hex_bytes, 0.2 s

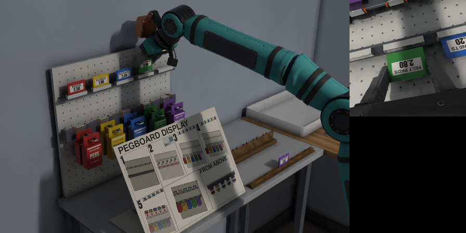R -97 452 1499, -49 70 51, -72 0 -69, 59. Camera 1672, 0 40 92, 100 0 0

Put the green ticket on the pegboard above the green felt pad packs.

8357F8834800800800869
